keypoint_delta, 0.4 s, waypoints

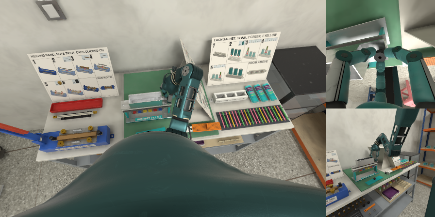R 33 661 416, -9 100 -3, 80 5 -60, 20, tips 0 -19 151, 14 8 150, -16 9 151. Base. Head -7 62. Camera 823, 0 88 47, 100 0 0

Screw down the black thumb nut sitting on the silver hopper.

R502501494518500507475498514t500517491i480488487m522487486
